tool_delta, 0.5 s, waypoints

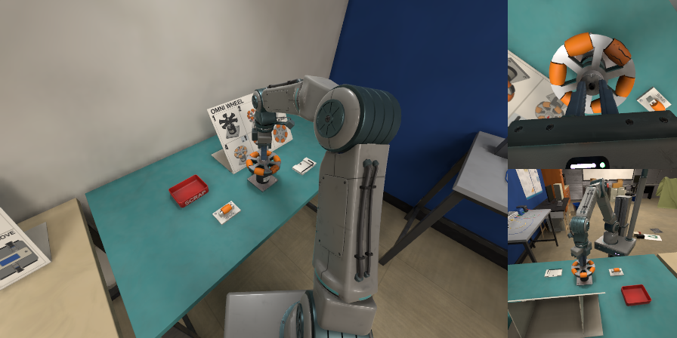R 38 475 591, 1 100 1, -2 1 -100, 18. Base. Head -2 43. Camera 622, 0 68 73, 100 0 0

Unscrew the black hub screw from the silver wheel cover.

R499499500500500642500 B500500500 E500500
